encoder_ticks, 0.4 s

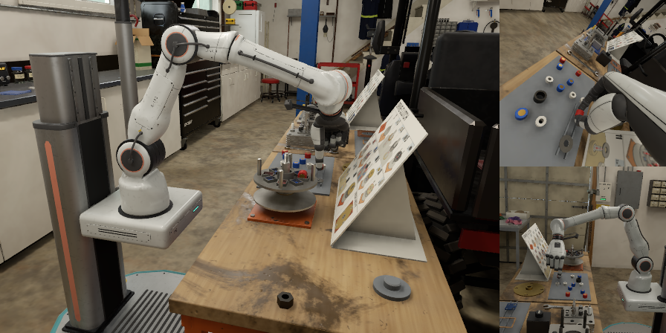R joints -4 19 91 16 87 -125, 590 177 47, 0 3 -100, 0 100 3, 1, tips 21 51 177, 22 84 178, 9 62 91, -14 59 81, -30 58 73. Torso joints 317. Base. Camera 647 -954 419, -23 91 -33, 97 25 1
2008,2262,3079,2229,3032,627,1,21,51,177,22,84,178,9,62,91,-14,59,81,-30,58,73,317,0,0,2048

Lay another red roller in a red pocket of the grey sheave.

2054,2183,3099,2183,3105,600,0,22,65,173,24,71,174,9,64,89,-14,60,80,-31,59,72,317,0,0,2048
